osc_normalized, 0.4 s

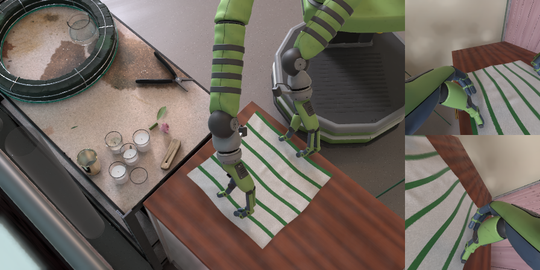R 796 -546 785, 31 -31 -90, 73 68 1, 57, tips 15 5 146, 23 76 144, 6 76 143. L 624 -359 785, 30 -30 -91, -73 -69 -2, 56, tips 15 -5 146, 23 -76 144, 6 -77 144. Camera 1264 -571 2131, -45 -3 -89, 1 100 -4

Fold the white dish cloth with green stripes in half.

[0.008, 0.006, -0.075, -0.006, 0.003, 0.007, 0.04, 0.000, 0.000, 0.000, 0.000, 0.000, 0.000, 0.000, 0.000, 0.000, 0.002, 0.006, -0.074, -0.035, -0.037, 0.006, 0.05, 0.000, 0.000, 0.000, 0.000, 0.000, 0.000, 0.000, 0.000, 0.000]
